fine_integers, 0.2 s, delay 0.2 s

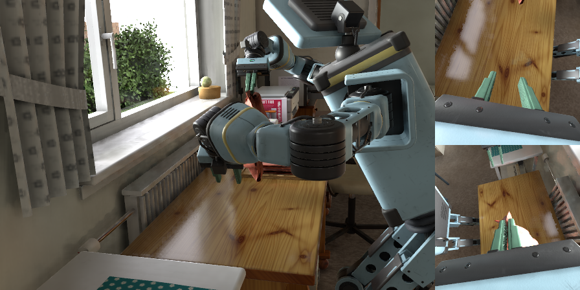R 439 -146 391, -1 68 -73, 100 1 0, 5. L 417 263 209, 0 -59 -81, -100 0 -1, 45. Base. Camera 123 1335 586, 28 -93 -25, -96 -27 -5
43898,-14649,39115,-17746,-17908,-6917,484,41669,26348,20929,18593,-18606,6151,4478,0,0,0

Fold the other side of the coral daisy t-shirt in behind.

43860,-17124,34462,-18518,-18663,-5906,0,41394,26454,17207,19866,-19983,4240,4478,7,-4,0
